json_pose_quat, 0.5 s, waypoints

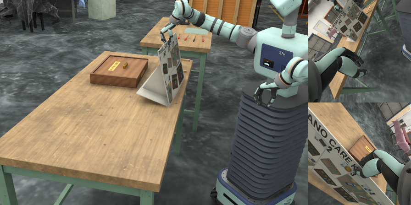R 515 -399 278, -17 13 -98, 67 -71 -21, 0, tips 14 33 104, 18 42 105, 5 43 104. L 507 253 201, 0 -1 -100, -19 98 0, 19, tips 13 -24 105, 18 -55 106, 4 -55 106. Base. Camera 1485 891 725, -51 -73 -45, -83 55 4
{"right": {"position": [0.515, -0.399, 0.278], "rotation": [0.091, -0.923, -0.369, 0.053], "gripper": 0.000, "thumb": [0.014, 0.033, 0.104], "index": [0.018, 0.042, 0.105], "middle": [0.005, 0.043, 0.104]}, "left": {"position": [0.507, 0.253, 0.201], "rotation": [0.002, 0.097, -0.995, 0.003], "gripper": 0.019, "thumb": [0.013, -0.024, 0.105], "index": [0.018, -0.055, 0.106], "middle": [0.004, -0.055, 0.106]}, "base": [0.000, 0.000, 0.000]}

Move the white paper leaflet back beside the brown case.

{"right": {"position": [0.531, -0.417, 0.270], "rotation": [0.091, -0.923, -0.371, 0.053], "thumb": [0.018, 0.059, 0.091], "index": [0.016, 0.023, 0.095], "middle": [0.004, 0.032, 0.098]}, "left": {"position": [0.506, 0.253, 0.201], "gripper": 0.018, "index": [0.018, -0.055, 0.105], "middle": [0.003, -0.056, 0.106]}, "base": [-0.001, 0.000, 0.000]}
